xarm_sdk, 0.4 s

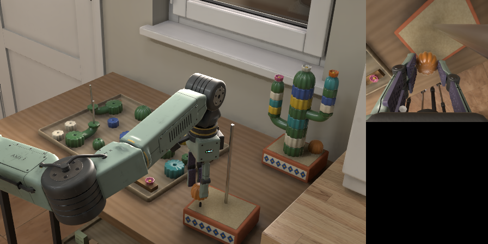R 586 -368 114, -1 0 -100, -52 -85 1, 38. Base. Camera -208 -955 860, 67 54 -50, 64 -77 3
arm.set_servo_cartesian([586.3, -367.9, 113.8, 179.6, 0.3, -31.5])
arm.set_gripper_position(270)
base.move(0.0, 0.0, 0.0)

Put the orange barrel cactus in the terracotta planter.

arm.set_servo_cartesian([580.7, -376.0, 98.2, 179.7, 0.3, -32.0])
arm.set_gripper_position(209)
